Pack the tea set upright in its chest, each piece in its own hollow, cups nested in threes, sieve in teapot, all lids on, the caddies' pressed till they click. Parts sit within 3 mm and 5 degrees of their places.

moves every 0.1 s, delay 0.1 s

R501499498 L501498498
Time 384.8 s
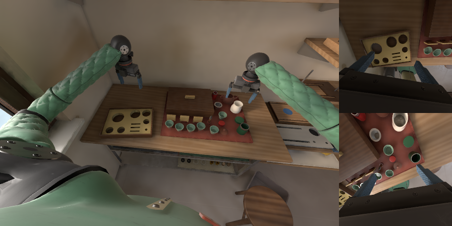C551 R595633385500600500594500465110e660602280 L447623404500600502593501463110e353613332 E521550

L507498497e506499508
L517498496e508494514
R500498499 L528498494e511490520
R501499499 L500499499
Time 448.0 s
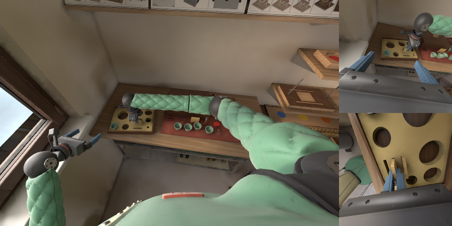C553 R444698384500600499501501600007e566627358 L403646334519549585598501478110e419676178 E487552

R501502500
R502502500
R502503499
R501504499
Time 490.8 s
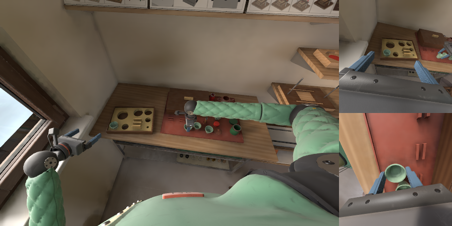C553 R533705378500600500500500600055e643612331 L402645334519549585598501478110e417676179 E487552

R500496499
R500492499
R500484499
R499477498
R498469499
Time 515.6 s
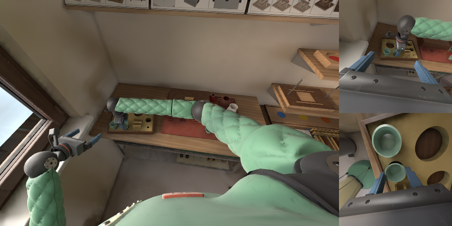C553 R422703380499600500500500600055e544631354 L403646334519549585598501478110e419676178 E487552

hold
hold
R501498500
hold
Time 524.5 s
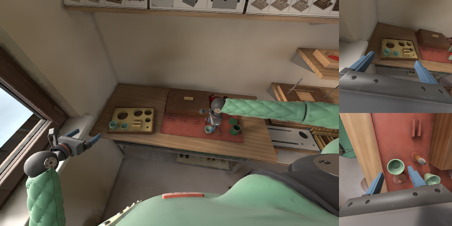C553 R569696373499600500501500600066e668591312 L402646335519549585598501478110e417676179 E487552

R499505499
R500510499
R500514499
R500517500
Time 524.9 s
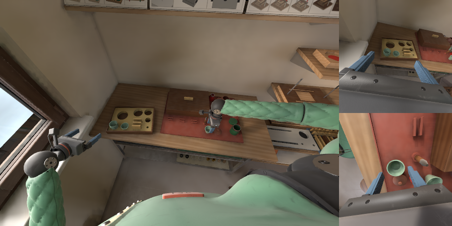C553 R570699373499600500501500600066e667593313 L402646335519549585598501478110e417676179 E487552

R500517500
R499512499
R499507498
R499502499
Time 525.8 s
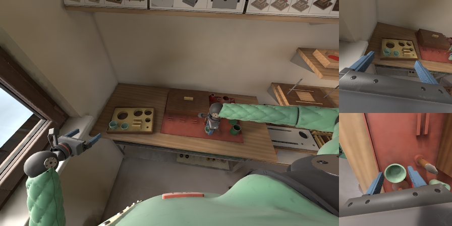C553 R569706373499600500501500600066e665597313 L402646335519549585598501478110e417676179 E487552

R499498499500500500500
R500498499500500500496
hold
R499498499500500500496
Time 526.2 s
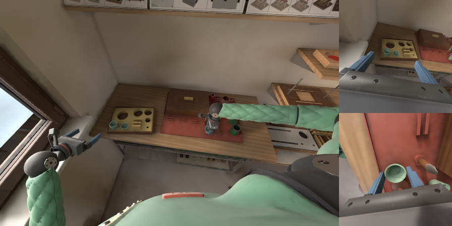C553 R570706373500600499501501600059e665596314 L402646335519549585598501478110e417676179 E487552

hold
R499498499500500500496
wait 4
R500495499
R500491499
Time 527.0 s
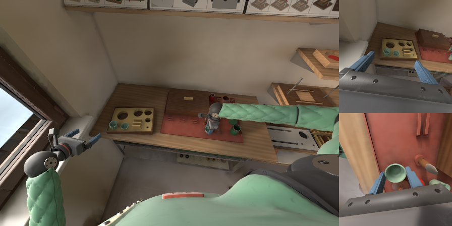C553 R569706373500600499501501600055e665596314 L402646335519549585598501478110e417676179 E487552

R500484499
R499477499
R499468499
R497462499
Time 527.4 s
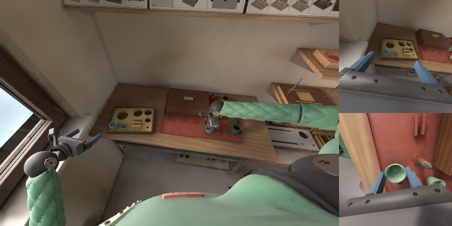C553 R569701373500600499501501600055e666594313 L402646335519549585598501478110e417676179 E487552

R487460499
R475462500
R463471501500500500500
R456484502
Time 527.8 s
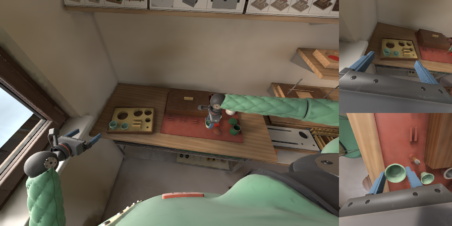C553 R565686373500600500501500600055e667590315 L402646335519549585598501478110e417676179 E487552

R452493502e472521528
R452497501
R452498501
R452499500
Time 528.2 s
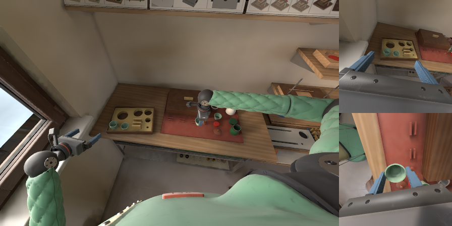C553 R544682374500600499501501600055e654600327 L402646335519549585598501478110e417676179 E487552

R451498501
R449498502
R450498502
R449498501e458519525
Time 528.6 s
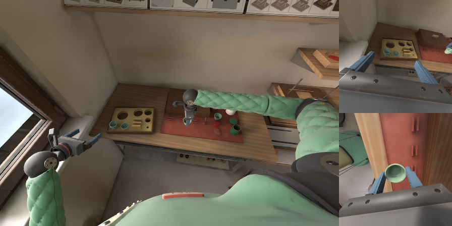C553 R524682376500600499501501600055e639610337 L402646334519549585598501478110e417676179 E487552

R451499501
R452499501
R452499500
R453499500
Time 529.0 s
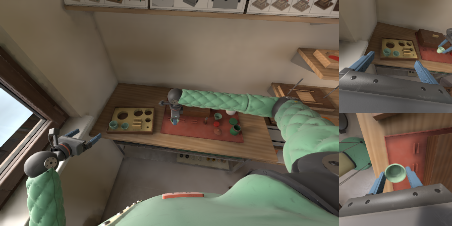C553 R504682377500600499501501600055e622616345 L403646334519549585598501478110e418676179 E487552

R453499500
R451499501
R451499502e453509517
R450498502
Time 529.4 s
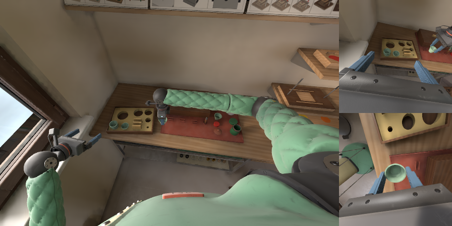C553 R488682377500600499501501600055e609621350 L403646334519549585598501478110e418676179 E487552

R451498501
R453498500
R454497501
R453497502
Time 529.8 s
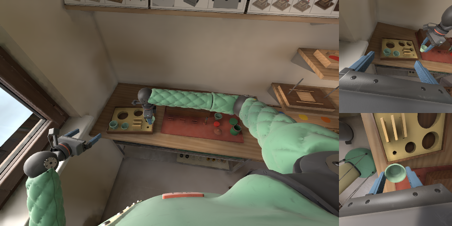C553 R465682378500600499501501600055e586624356 L403646334519549585598501478110e418676178 E487552

R454498502
R454499502
R455499502e453499505
R452499502
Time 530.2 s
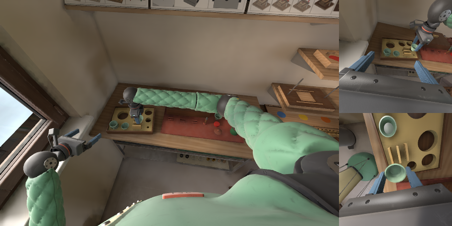C553 R449682379500600499501501600055e572625358 L403646334519549585598501478110e419676178 E487552

R453499502
R455501500
R461508500
R472517501
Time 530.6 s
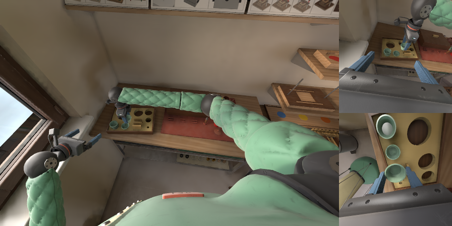C553 R429683381500600499501501600055e553625359 L403646334519549585598501478110e419676178 E487552

R485522500
R495521500
R501516499
R502509500
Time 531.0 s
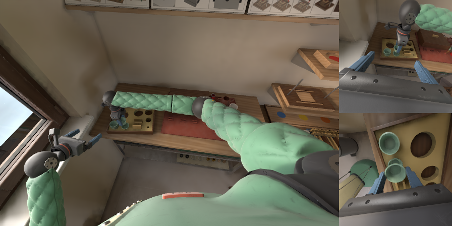C553 R421691381500600499501501600055e544628357 L404646334519549585598501478110e420676178 E487552

hold
hold
R501499499
hold
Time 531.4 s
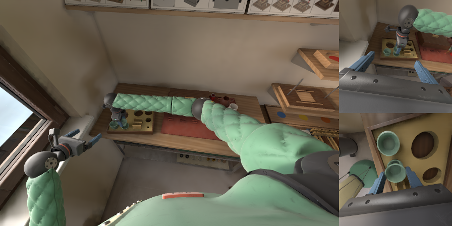C553 R421694381500600499501501600055e544629356 L403646334519549585598501478110e419676178 E487552

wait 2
R502498499
R503498499
R503498499
hold
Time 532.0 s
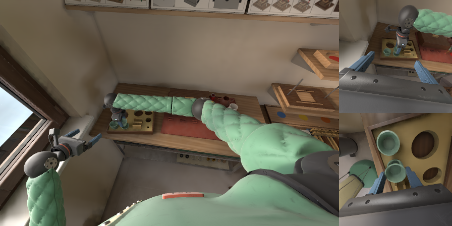C553 R421694381500600499501501600055e544629356 L403646334519549585598501478110e419676178 E487552

hold
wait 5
R502501499
R503504499
R503508498
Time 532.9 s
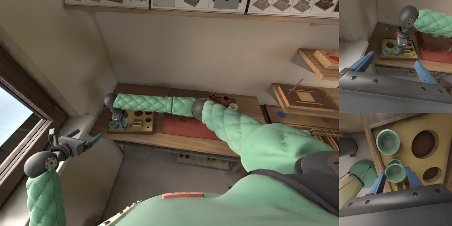C553 R422695381500600499501501600055e544629356 L403646334519549585598501478110e419676178 E487552

R503509498e497501499
R501510498
R501510500
R501509499
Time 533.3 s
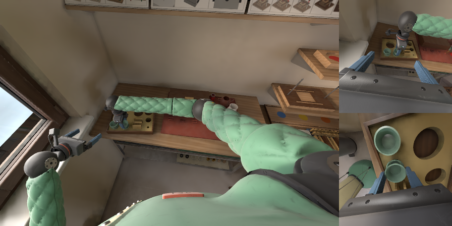C553 R422700381500600499501501600055e544630355 L403646334519549585598501478110e419676178 E487552

R501507499
hold
hold
hold
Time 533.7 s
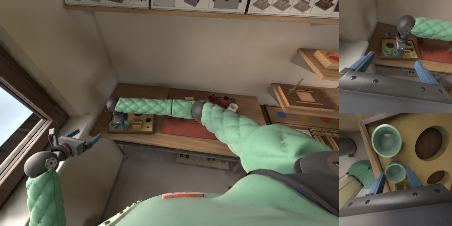C553 R422702381500600499501501600055e544631354 L403646334519549585598501478110e419676178 E487552

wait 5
R501499499
hold
R502500499
R502500500
R502500500
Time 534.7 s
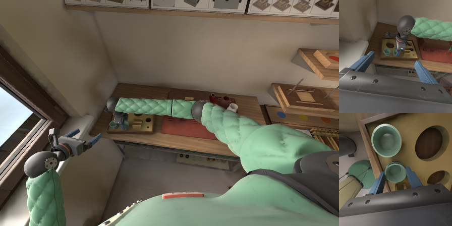C553 R422702381500600499501501600055e544631354 L403646334519549585598501478110e419676178 E487552

R501500499
R501500499
R501500499
R501500499
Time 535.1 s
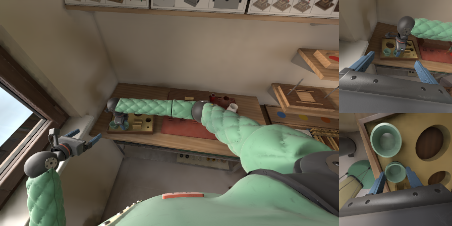C553 R422703381500600499501501600055e544631354 L403646334519549585598501478110e419676178 E487552

hold
R501498499
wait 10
R501498499500500500514
R501498499500500500507
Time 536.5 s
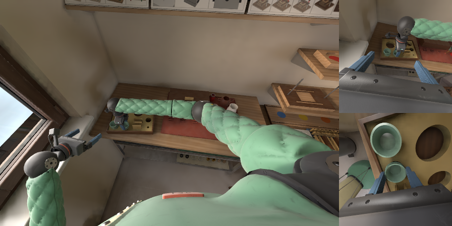C553 R422703380500600499501501600060e544631354 L403646334519549585598501478110e419676178 E487552

hold
R501499500500500500496
hold
hold
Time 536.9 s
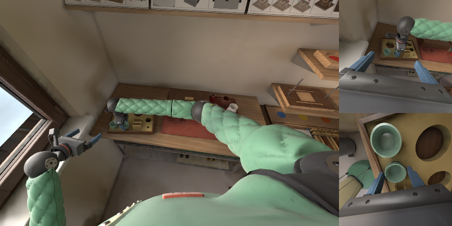C553 R422703381500600499501501600065e544631354 L403646334519549585598501478110e419676178 E487552

R501498499500500500497
hold
hold
hold
R501495499
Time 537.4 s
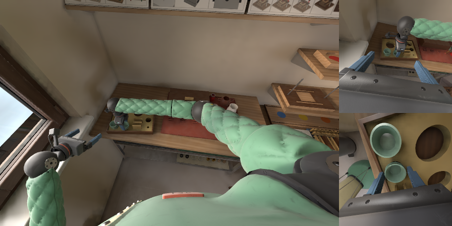C553 R422703381500600499501501600062e544631354 L403646334519549585598501478110e419676178 E487552

R501490499
R502482499
R502476499
R502466499
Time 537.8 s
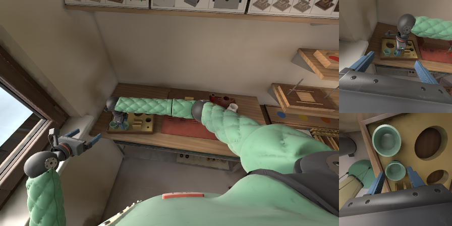C553 R422700381500600499501501600062e544630355 L403646334519549585598501478110e419676178 E487552

R505460500
R516458501
R529462502
R543474504e539491509
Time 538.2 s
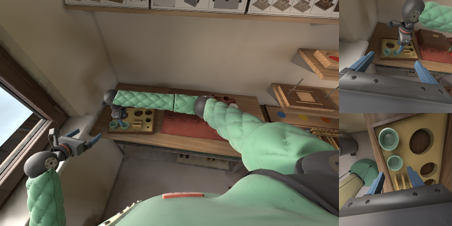C553 R426683381500600500501500600062e552625359 L404646334519549585598501478110e419676178 E487552

R550487506
R554496507500500500500
R554498506500500500504
R555499506
